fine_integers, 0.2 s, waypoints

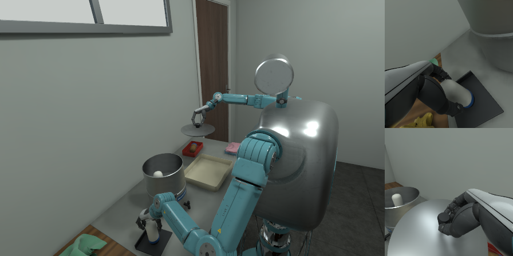R 570 -177 371, -16 58 -80, 92 37 9, 22, tips 15 27 125, 21 67 125, 4 60 125. L 451 395 97, 0 0 -100, -94 -34 0, 62, tips 15 -8 125, 22 -85 126, 4 -86 125. Base. Camera -113 722 851, 58 -71 -41, -80 -60 -9
56982,-17743,37060,-14234,-21785,-5776,2155,1504,2724,12456,2061,6724,12538,362,6033,12515,45122,39511,9654,25697,-18016,-21,6211,1528,-844,12464,2159,-8539,12559,367,-8570,12527,0,0,0

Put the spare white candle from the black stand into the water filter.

56973,-17749,37118,-14230,-21782,-5781,705,1580,3651,12251,2028,6069,12366,411,5707,12376,45116,39520,9689,25704,-18010,-16,5367,1528,-1243,12464,2159,-8040,12559,367,-8072,12527,14,-26,-2
